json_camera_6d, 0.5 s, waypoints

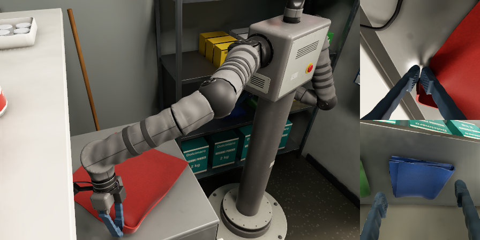R 411 -123 1671, -32 49 81, -76 39 -52, 124. L -181 323 752, 11 91 39, 20 -41 89, 2. Camera 1037, 0 -80 -60
{"right": {"position": [0.411, -0.123, 1.671], "rotation": [0.569, 0.784, -0.248, -0.760, 0.385, -0.524], "gripper": 0.124}, "left": {"position": [-0.181, 0.323, 0.752], "rotation": [-0.973, 0.023, 0.230, 0.201, -0.406, 0.892], "gripper": 0.002}}

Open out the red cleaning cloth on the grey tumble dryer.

{"right": {"position": [0.411, -0.123, 1.671], "rotation": [0.569, 0.784, -0.248, -0.760, 0.385, -0.524], "gripper": 0.124}, "left": {"position": [-0.187, 0.299, 0.730], "rotation": [-0.970, 0.004, 0.244, 0.221, -0.414, 0.883], "gripper": 0.049}}
